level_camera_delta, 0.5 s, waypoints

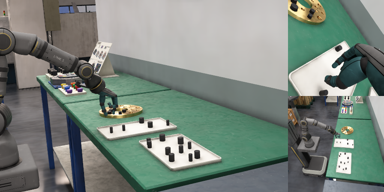R -158 363 1475, 0 100 0, 80 0 61, 12, tips 13 22 104, 13 56 105, 5 36 62. Base. Camera 441, -1 20 98, 100 5 0

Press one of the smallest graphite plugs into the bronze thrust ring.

R504513461500504500501t500500500i500500500m500500500 B500500500
